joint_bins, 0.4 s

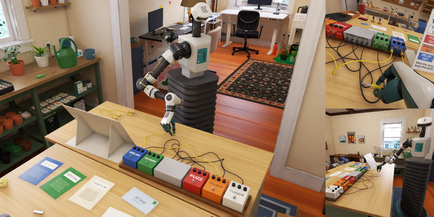R joints -24 42 120 -1 -71 104, 365 -432 67, 36 15 -92, 35 -94 -2, 2, tips 14 33 125, 16 57 126, 6 44 65, -10 42 57, -21 41 52. Torso joints 430. Base. Camera 1611 -1224 1051, -76 44 -48, 50 87 0

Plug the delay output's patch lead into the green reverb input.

147 121 117 121 97 152 1 128 128 128 128 128 128 128 128 128 128 128 128 128 128 128 128 128 128 128
